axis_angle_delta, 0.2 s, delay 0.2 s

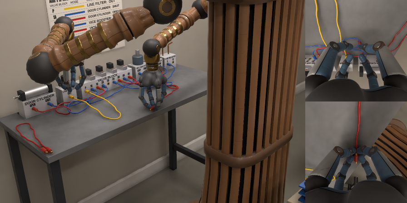R 435 -7 18, 0 0 -100, -95 32 0, 18, tips 0 -14 179, 15 1 179, 0 24 178, -24 0 179. L 649 306 148, 5 0 -100, -71 70 -3, 33, tips 0 26 179, 26 0 179, 0 -27 179, -27 0 179. Base. Camera -836 1109 766, 69 -60 -40, -67 -74 -4

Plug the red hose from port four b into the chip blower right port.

right position: -0.1 0.0 -0.4; rotation: 0.01 0.99 -0.11 0.1; gripper: 1.1; thumb: 0.0 0.8 0.0; index: -0.2 -0.1 0.0; middle: 0.0 0.0 0.0; ring: 0.0 0.0 0.0
left position: 0.0 0.0 0.0; gripper: 3.3; thumb: 0.0 0.0 0.0; index: 0.0 0.0 0.0; middle: 0.0 0.0 0.0; ring: 0.0 0.0 0.0
base: 0.0 0.0 0.0
